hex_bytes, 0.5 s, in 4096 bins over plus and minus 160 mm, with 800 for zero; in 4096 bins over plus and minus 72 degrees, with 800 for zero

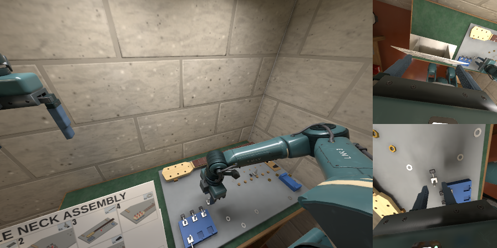R 97 533 280, -1 100 0, 35 0 -94, 34. L -314 160 198, 0 100 0, 93 0 37, 110. Base. Head -22 32. Camera 608, 0 53 85, 100 0 0

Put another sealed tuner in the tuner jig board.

803803859800800800BE8800800800800800800000800800800800800
